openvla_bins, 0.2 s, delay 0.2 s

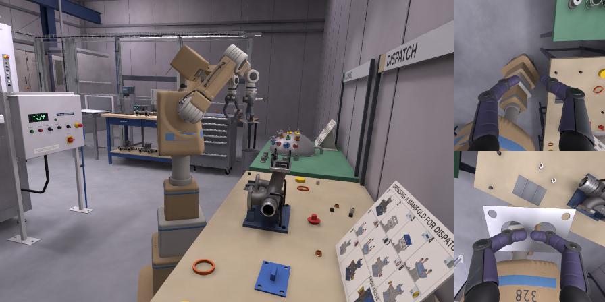R 121 -154 1456, -3 98 21, 13 21 -97, 4, tips 0 -11 130, 0 9 131. L 29 -238 1854, -3 98 22, 96 9 -25, 34, tips 0 26 146, 0 -25 147. Base. Camera 523, 4 -98 -22

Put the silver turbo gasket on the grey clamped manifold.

129 129 127 128 128 128 0 128 128 128 128 128 128 129 128 127 128 128 128 69 128 128 128 128 128 128 147 102 108
